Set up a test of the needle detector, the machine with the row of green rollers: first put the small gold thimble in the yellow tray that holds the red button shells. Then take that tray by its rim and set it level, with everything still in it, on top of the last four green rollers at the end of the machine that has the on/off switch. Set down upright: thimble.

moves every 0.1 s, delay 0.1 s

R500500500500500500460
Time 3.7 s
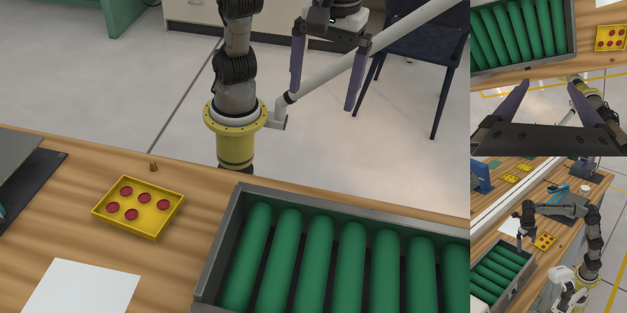C544 R535597383500600499415501553080e510547452

R496503502499500501460
R489509506498501501460
R480517511497502502471
R471524515496502504500
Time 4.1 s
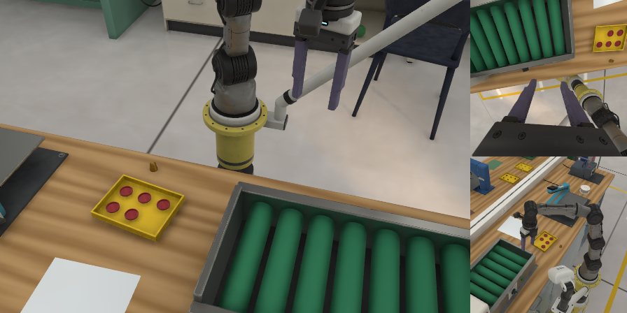C544 R532600385499600497416501554043e509546454

R466528518495502504500
R463531520494503505500
R462531520494503505500
R462531520494503505500
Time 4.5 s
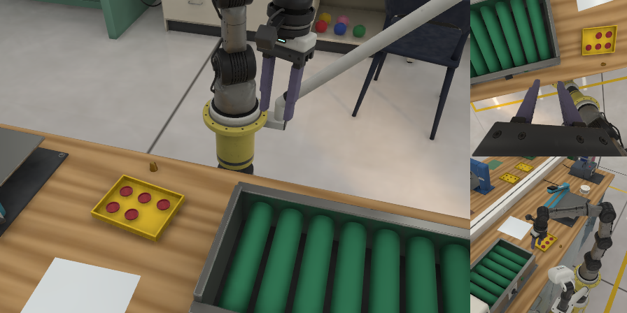C544 R517613393492599489418500557036e503544468

R462531521494503505500
R462531521494503505500
R462531520494503505500
R462531520495503505500
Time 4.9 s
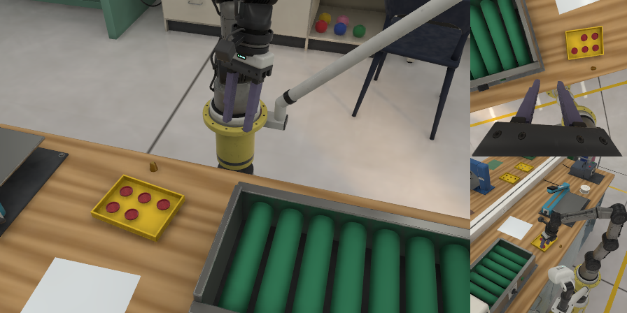C544 R500627402485597480421500561036e500545482

R462531521495502505500
R462531521494502506500
R461531521494503506500
R461531521494503505500
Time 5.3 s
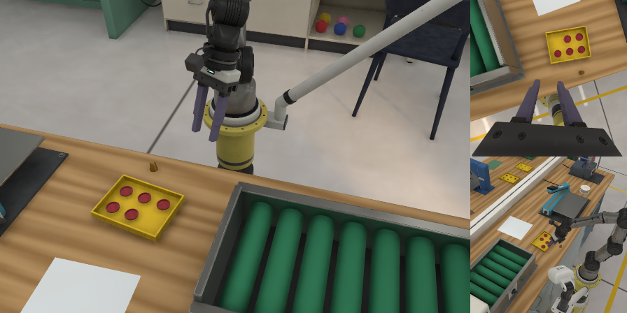C544 R484640411477593473423499564036e502548492

R462530520494503505500e516509504
R462530520494503506500e518512498
R462530520495503506500e516511489
R463528520495503505500
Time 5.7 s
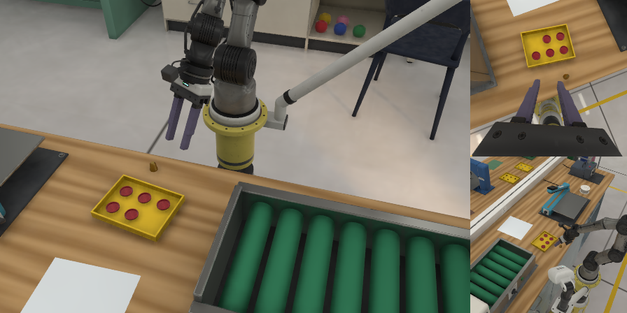C544 R467654420469589466426500567036e509551493

R470522516496502504500
R480515511497502503500
R488508507
R493502503
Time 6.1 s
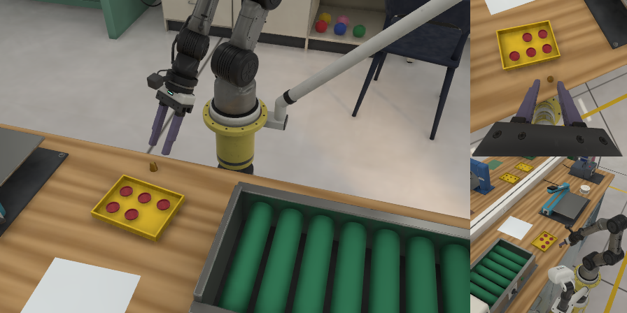C544 R457663426464585462428501569036e510552484

R496500501500500501500
hold
hold
hold
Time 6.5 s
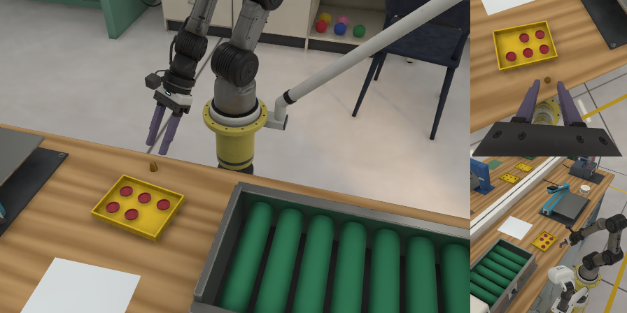C544 R455663426463585462428500569036e509552482

hold
R497507496500500500497
R493514492
R492518491500500500497
R493520492
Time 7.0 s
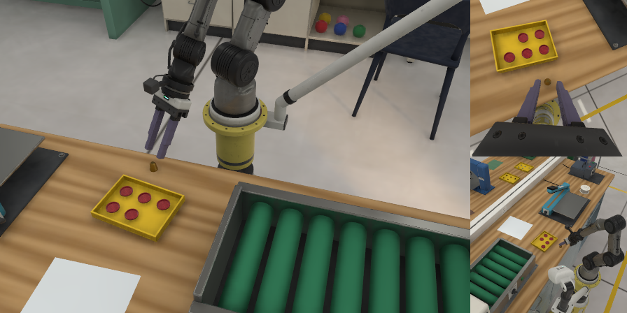C544 R454666425463585462428500569033e508555481

R495518495
R498514498
R500507499
hold
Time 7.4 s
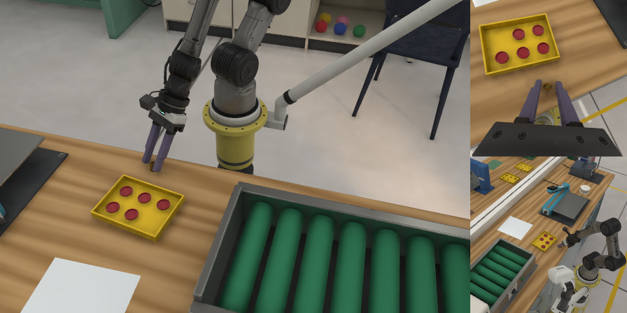C544 R452674422463585462428500569030e506563478

R500500500
hold
R500500500500500500497
hold
R500500500500500500497
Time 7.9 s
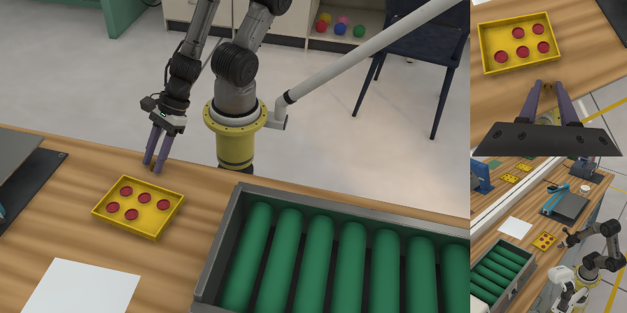C544 R452675422463585462428500569027e506564479

hold
R500500500500500500497
hold
R500500500500500500497
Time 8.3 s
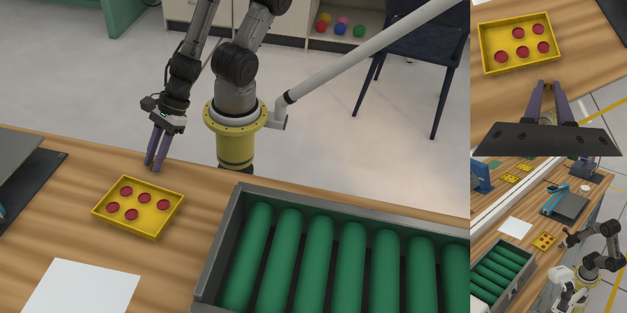C544 R452675422463585462428500569021e506564479

hold
R500500500500500500497
hold
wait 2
R500491500
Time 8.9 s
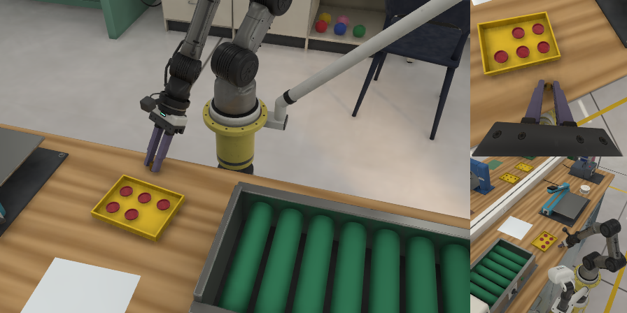C544 R452675422463585462428500569018e506564479

R500482499500499500500
R501475492500498500500
R502472483500497500500
R504480468500495500500
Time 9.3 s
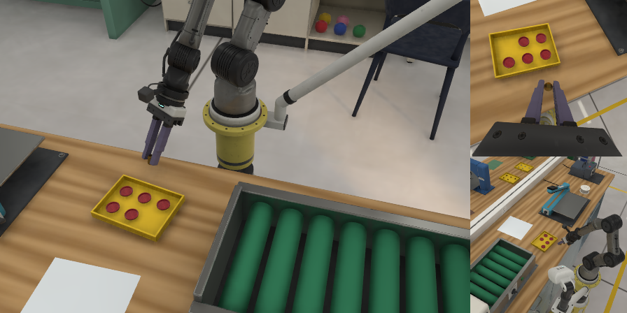C544 R452666420464585461426500568018e505557478

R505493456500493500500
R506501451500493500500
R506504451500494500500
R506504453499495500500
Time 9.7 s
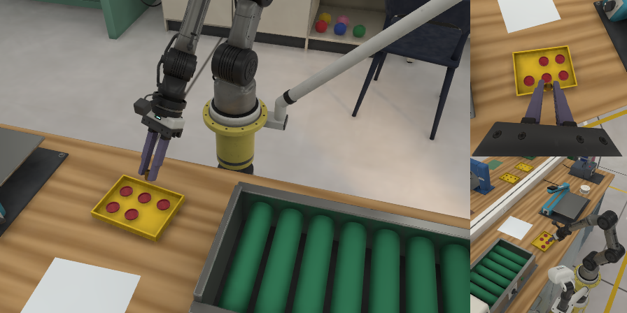C544 R454663401467585458420499561018e501557473

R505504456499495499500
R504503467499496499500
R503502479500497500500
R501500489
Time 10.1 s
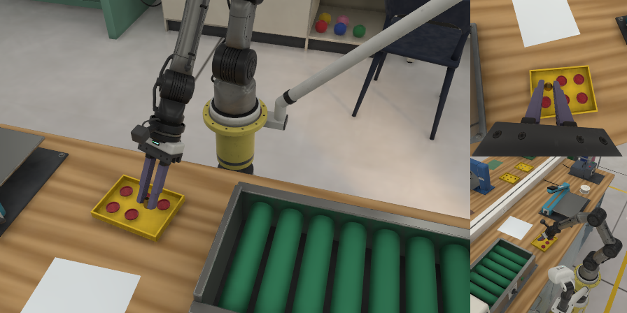C544 R456664385471585456417500556018e495560461

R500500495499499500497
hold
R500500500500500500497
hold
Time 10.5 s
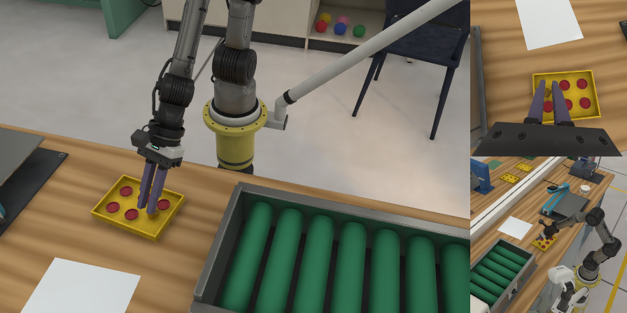C544 R456664383471585455416500555010e495560459

R500500500500500500497
R500500500
R500500500500500500523
R501500501499502501500
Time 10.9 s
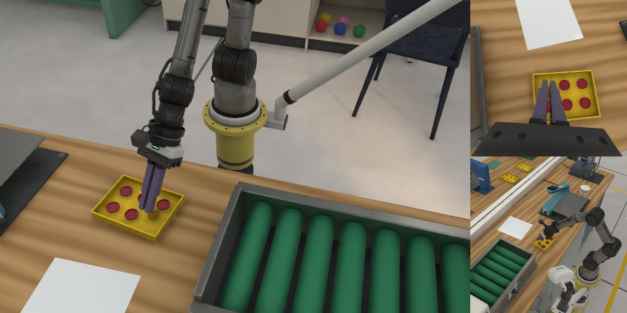C544 R456664383471585456416500555007e495560459

R501500502497504503500
R501500504494507505500
R502500505492510507500e514533531
R502501505491511508500e511534529
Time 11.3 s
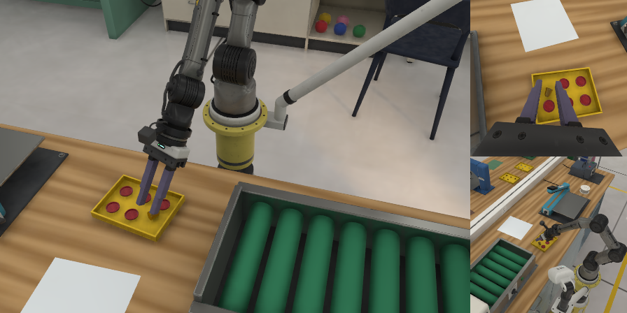C544 R457664384463580453421499561027e498567465

R501502505491512508500e507530521
R500503505491512508500e502518509
R501504504491511507500e500506496
R502511503494507505500e499502489
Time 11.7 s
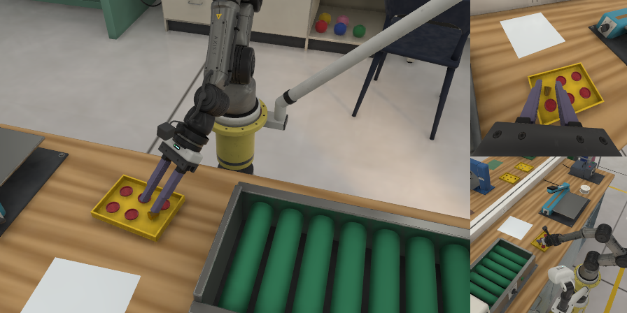C544 R457665386445568451433499574027e501579474

R502518502e498502485
R502519501e498501485
R501515501e499500487
R500508501e499500493
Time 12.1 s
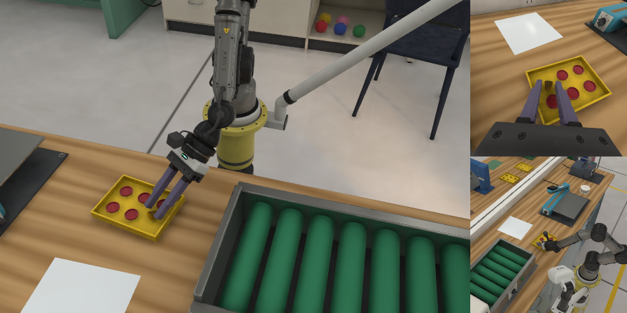C544 R458672387441564451436499577027e501579469

Re500500498
hold
R500500500499500500497
hold
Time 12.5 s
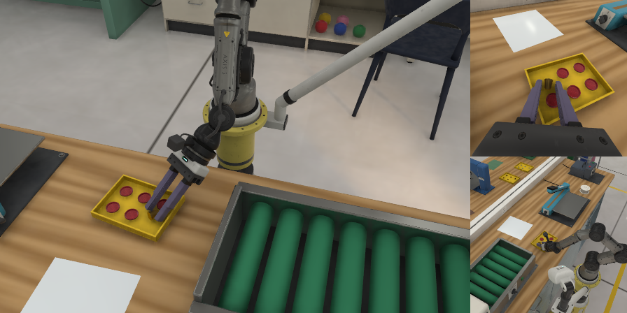C544 R458673387441565451436499577027e500579467

R500500500500500500497
hold
R500500500500500500497
hold
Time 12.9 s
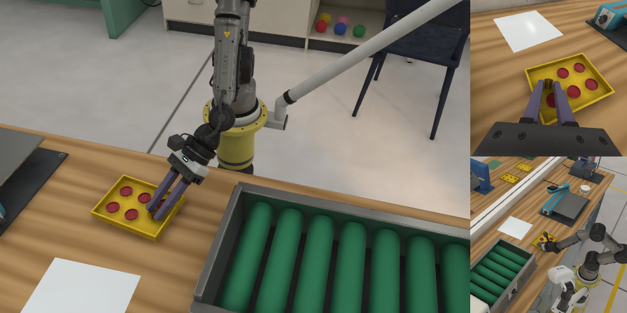C544 R458673387441564451436500577021e500580467

R500500500500500500497
hold
R500500500500500500497
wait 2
R500493500e500491498
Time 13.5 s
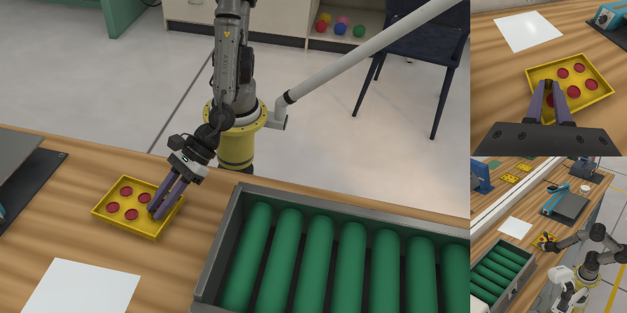C544 R458673387441564451436500577017e500580467

R499486499e500483497
R498480496500498498500e499480500
R498479494499497497500e499481503
R498485493499496496500
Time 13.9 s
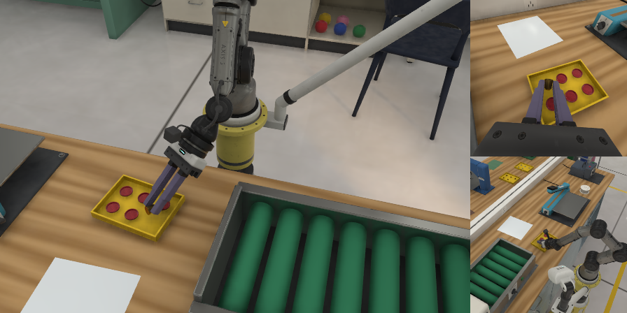C544 R458668386443565450435501576017e500574467

R498493493498498496500
R499497496492507491500
R500499499485518484500
R500500500479526479500e501507507
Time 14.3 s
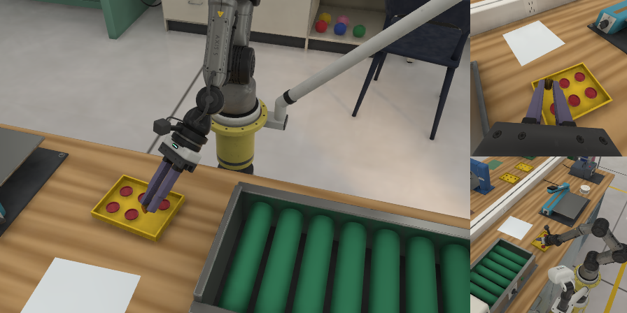C544 R457664384448567446440516578017e500571468

R500500500476530476500e501505504
R500500500475532474500e500502502
R500500500475532474500e500501501
R500500500475532474500e500501500
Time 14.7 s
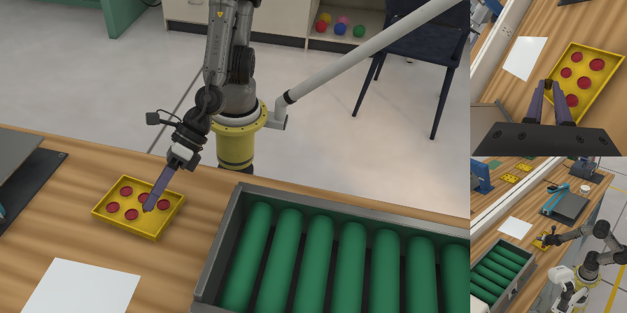C544 R457664384448566446483554583017e500573470

R500500500475532474500e500499499
R500500500474532474500e500499499
R500500500475532474500e500501500
R500500500475533474500e500501501
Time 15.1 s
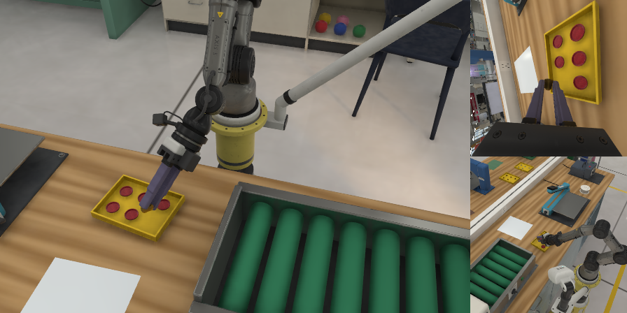C544 R457664384448566446550575544017e500573470

R500500500474533474500e500500500
R500500500474532474500e500499499
R500500500475532473500e500499500
R500500500475532473500e500500501
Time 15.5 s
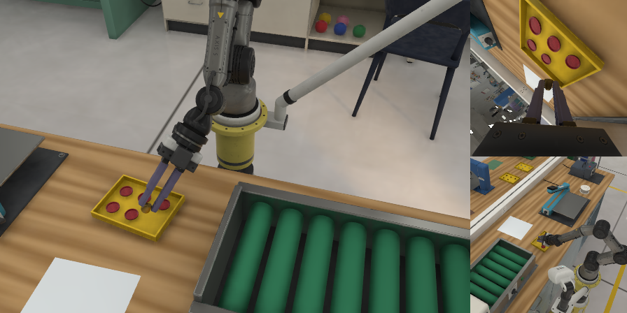C544 R457664383448566446583553485017e500573470

R500500500475531475500e500501501
R500500500479527478500e500500500
R500500500483521483500e500500500
R500500500490513490500e500499499
